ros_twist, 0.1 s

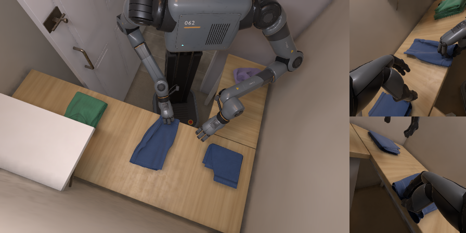R 283 -120 818, 19 9 -98, 98 8 20, 8, tips 18 32 123, 24 53 122, 6 60 123, -14 60 121. L 401 43 945, -2 -2 -100, -56 83 -1, 59, tips 17 -9 124, 27 -84 125, 6 -85 125, -16 -85 121. Base. Camera 634 -217 1887, -32 11 -94, 11 99 8

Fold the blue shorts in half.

right_twist: {linear: {x: 0.015, y: 0.001, z: -0.001}, angular: {x: 0.00, y: 0.00, z: 0.00}}
right_gripper: {position: 0.000}
right_thumb: {thumb_x: 0.000, thumb_y: 0.011, thumb_z: -0.003}
right_index: {index_x: 0.000, index_y: -0.010, index_z: -0.004}
right_middle: {middle_x: 0.000, middle_y: 0.000, middle_z: 0.000}
right_ring: {ring_x: 0.000, ring_y: -0.009, ring_z: 0.000}
left_twist: {linear: {x: 0.000, y: 0.000, z: 0.000}, angular: {x: 0.00, y: 0.00, z: 0.00}}
left_gripper: {position: 0.059}
left_thumb: {thumb_x: 0.000, thumb_y: 0.000, thumb_z: 0.000}
left_index: {index_x: 0.000, index_y: 0.000, index_z: 0.000}
left_middle: {middle_x: 0.000, middle_y: 0.000, middle_z: 0.000}
left_ring: {ring_x: 0.000, ring_y: 0.000, ring_z: 0.000}
cmd_vel: {linear: {x: 0.000, y: 0.000}, angular: {z: 0.00}}
